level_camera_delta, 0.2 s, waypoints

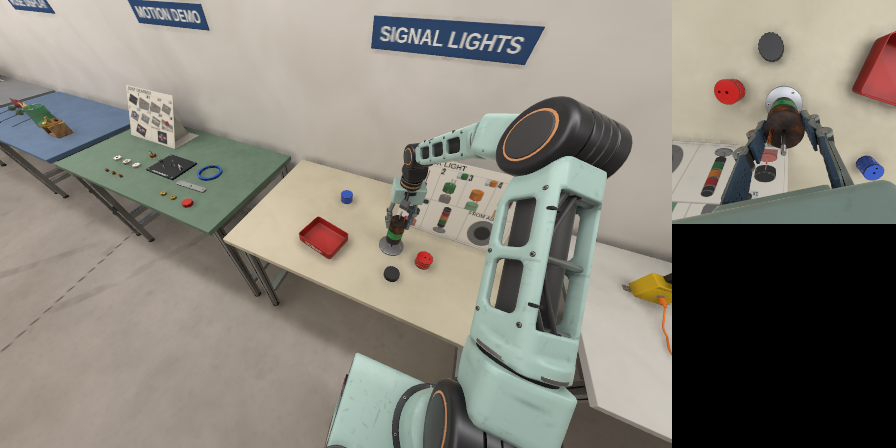R 228 619 539, 0 100 0, -99 0 10, 57. Base. Camera 762, 0 76 65, 100 0 0

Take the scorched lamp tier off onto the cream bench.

R500443501500500500491 B500500500
